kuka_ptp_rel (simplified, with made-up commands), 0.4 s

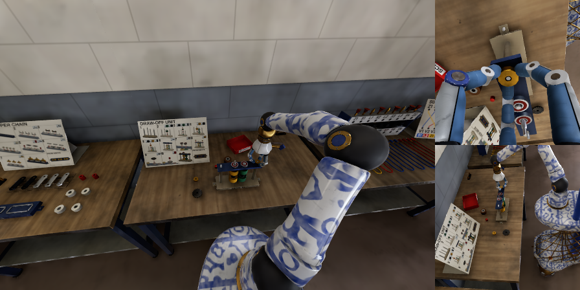R joints 52 35 52 100 -30 62 -126, 508 -108 1037, -1 0 -100, -73 68 1, 23, tips 0 -18 145, 18 9 145, -17 11 146. Torso joints 592. Base. Camera 23 144 1622, 73 -6 -68, -8 -100 0

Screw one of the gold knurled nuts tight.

PTP_REL {A1 -7.16, A2 -4.00, A3 -10.89, A4 0.17, A5 7.52, A6 -2.71, A7 38.93}
GRIP(8.0)
SET_thumb({thumb_x 0.0, thumb_y -0.3, thumb_z 0.8})
SET_index({index_x 0.0, index_y 0.7, index_z 0.6})
SET_middle({middle_x -1.0, middle_y 0.0, middle_z 0.9})
